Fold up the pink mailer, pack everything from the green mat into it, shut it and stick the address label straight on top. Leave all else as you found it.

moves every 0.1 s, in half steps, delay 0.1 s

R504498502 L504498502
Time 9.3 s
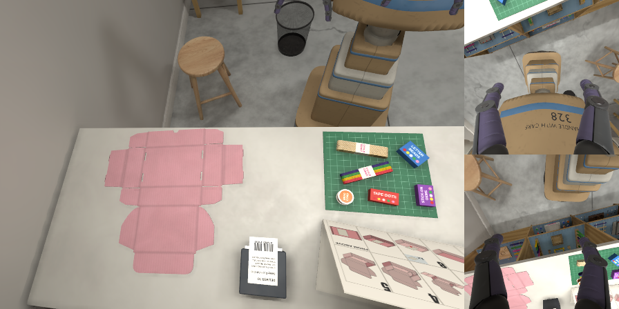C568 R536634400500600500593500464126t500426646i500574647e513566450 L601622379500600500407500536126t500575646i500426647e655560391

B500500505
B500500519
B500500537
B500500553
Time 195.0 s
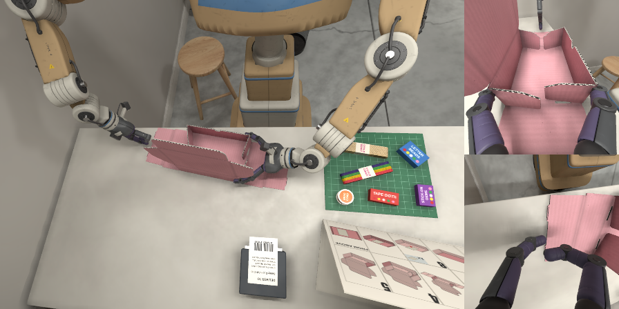C568 R397688332525597494594475477000t500500646i500511608e377585379 L484683309413545521524500597126t500581641i500422642e571615337

hold
R502498501 Lt500474508i500539508
R503500503
R505504504
R505506504
R505504504
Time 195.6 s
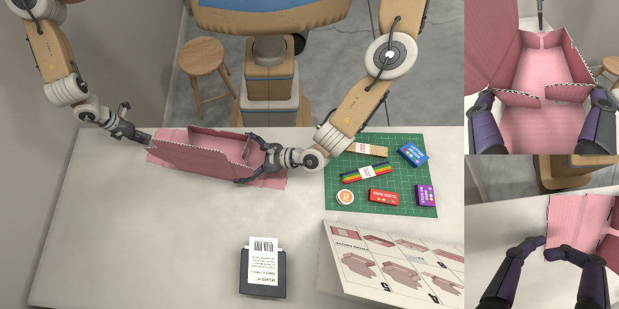C568 R397688332525597494594475477000t500500646i500511608e377585379 L484683309413545521524500597126t500580641i500422642e571615337

R505502504
hold
hold
hold
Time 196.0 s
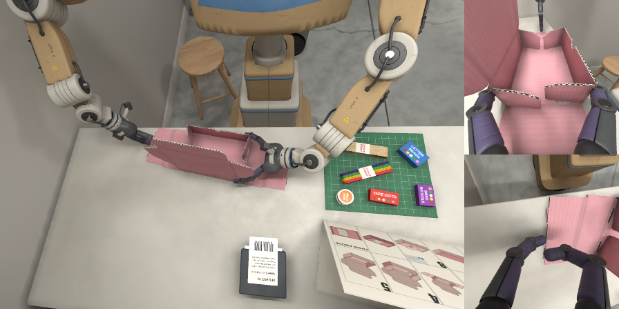C568 R398689332525597494594475477000t500500646i500511608e377585379 L484683309413545521524500597126t500580641i500422642e571615337

R502498501
R504498500
R504500500
R504500500
R504500502
R505500502
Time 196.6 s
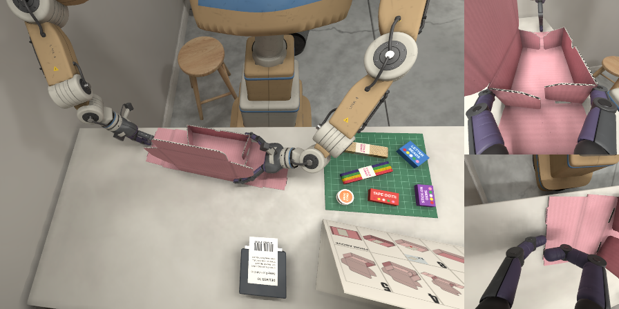C568 R398690332525597494594475477000t500500646i500511608e378586378 L484683309413545521524500597126t500580641i500422642e571615337

hold
R504500500
R504500500
R506500501
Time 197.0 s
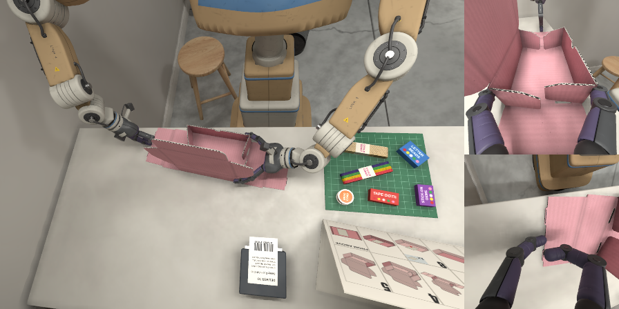C568 R399690332525597494594475477000t500501646i500511608e378586378 L484683309413545521524500597126t500580641i500422642e571615337

Rt500499501
R506498501
R506500501
R506500501
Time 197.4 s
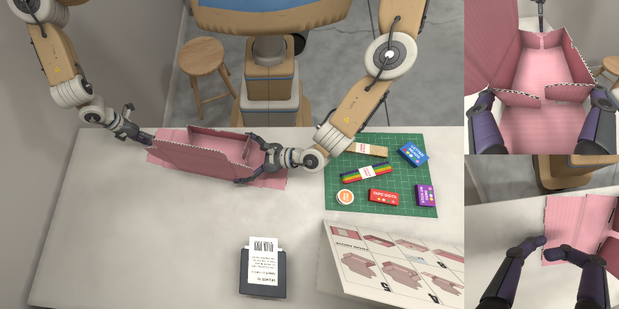C568 R399690332524597494594475477000t500501646i500511608e378586378 L484683309413545521524500597126t500580641i500422642e571615337

R506500501t500499501
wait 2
R506500501t500499501
hold
R508498501500498500500
Rt500499501
R509500500
hold
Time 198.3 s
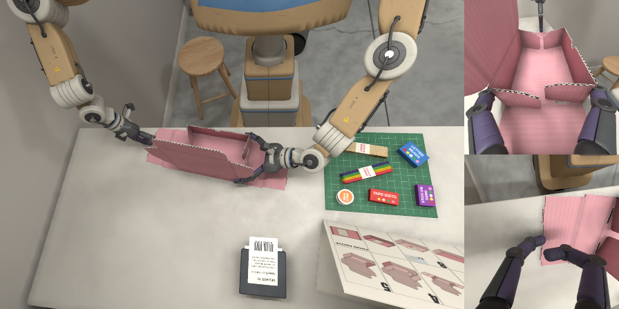C568 R399690332524597494594475478000t500499647i500511608e378586378 L484683309413545521524500597126t500580641i500422642e571615337

R509498500
hold
Rt500501500
R508500501t500502499
hold
Rt500503499
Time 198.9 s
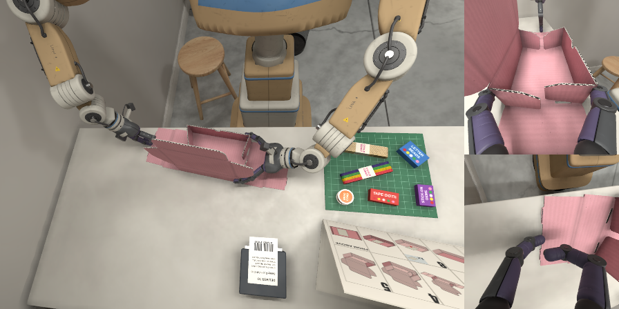C568 R400690332524597494594475478000t500498647i500511608e378586378 L484683309413545521524500597126t500580641i500422642e571615337

Rt500504499
R508498501
R508496501499500497500t500504498
R508492501t500505498
R508488501
R507484499t500506497
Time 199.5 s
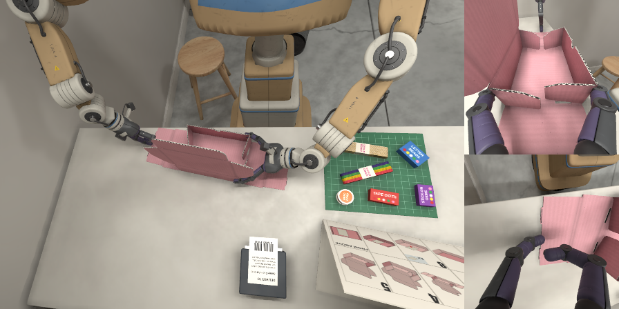C568 R400689332525597494594475478000t500497648i500511608e378586378 L484683309413545521524500597126t500580641i500422642e571615337

R506482501
R506482501499498497500t500508496
R507482499
R505482498t500508496
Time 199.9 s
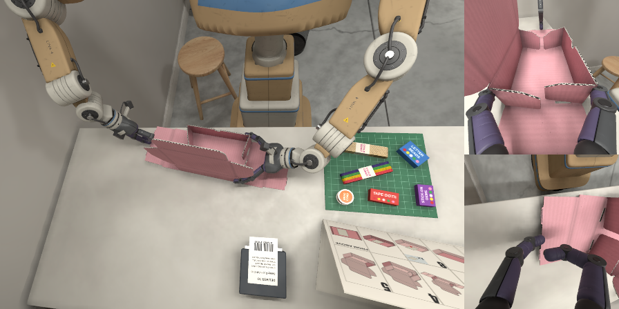C568 R400686332525597494594474478000t500498647i500511608e377584379 L484683309413545521524500597126t500580641i500422642e571615337

R505480498
R507482499
R507484499t500507496
R507488499
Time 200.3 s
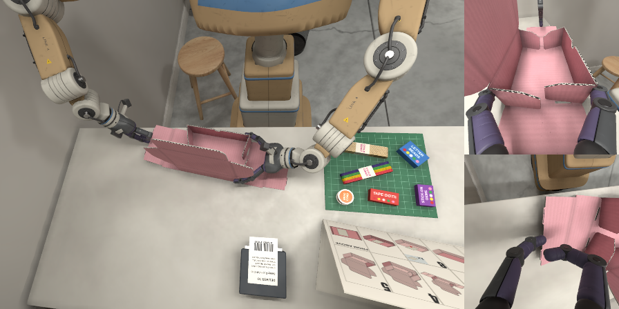C568 R400683332525597494594474478000t500500646i500511608e377583380 L484683309413545521524500597126t500580641i500422642e571615337

hold
hold
Rt500505497
hold
R507494499t500505498
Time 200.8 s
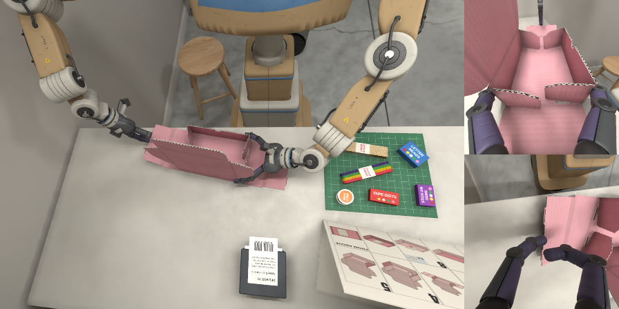C568 R400683332525597494594474478000t500501645i500511608e376583380 L484683309413545521524500597126t500580641i500422642e571615337

R510486498500500500500t500504498
R512476497499500502500
R515468496500500504500t500504498
R517464496500500504500
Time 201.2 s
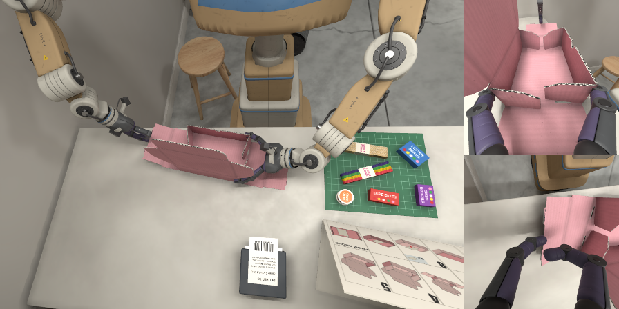C568 R401680331524597494594475478000t500501645i500511608e376582380 L484683309413545521524500597126t500580641i500422642e571615337

R516464498501500507500t500500501
R516466498503500508500t500497502
R519466497503500508500t500496502
R521466496502500510500
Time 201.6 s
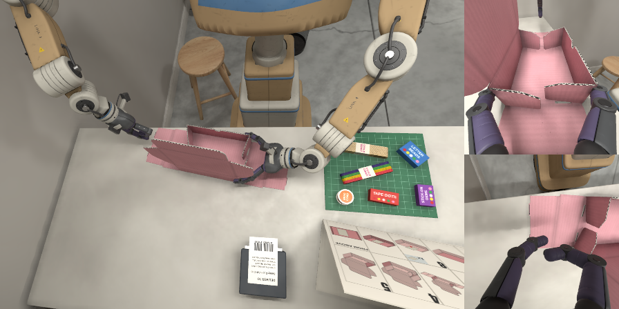C568 R404673330520598495595480478000t500502645i500511608e376579380 L484683309413545521524500597126t500580641i500422642e571615337

R523466497502500510500
R526468496502500510500
R527468494502500510500
R526472496502500510500
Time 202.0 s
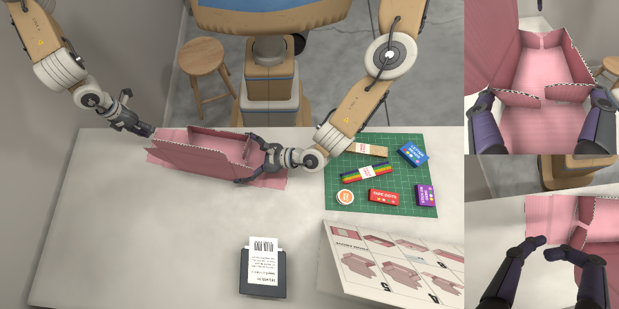C568 R408667329513599496596487477000t500500646i500511608e378576377 L484683309413545521524500597126t500580641i500422642e571615337

R526470496502500510500
R525474498503500508500
R521480496504500506500
R514488497
